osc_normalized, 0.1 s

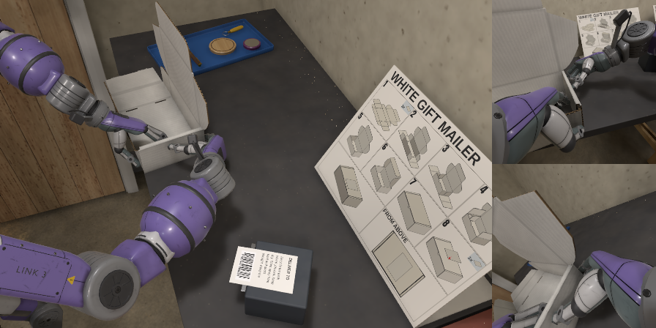R 552 48 870, -27 87 -42, 96 20 -21, 55, tips 25 1 126, 14 99 125, 6 44 74, -10 40 66. L 438 85 845, -6 -42 -91, -99 16 -1, 68, tips 24 -37 118, 18 -116 119, 5 -124 121, -12 -117 118. Base. Camera 242 -648 1615, 38 56 -74, 82 -57 0

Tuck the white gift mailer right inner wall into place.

[0.009, 0.000, 0.021, -0.020, 0.109, 0.013, 0.14, -0.013, -0.008, -0.002, 0.000, 0.000, 0.000, 0.000, 0.000, 0.000, 0.000, 0.000, 0.000, 0.000, 0.000, 0.000, 0.000, 0.000, 0.000, -0.11, 0.000, 0.000, 0.000, 0.000, 0.000, 0.000, 0.000, 0.000, 0.000, 0.000, 0.000, 0.000, 0.000, 0.000, 0.000]
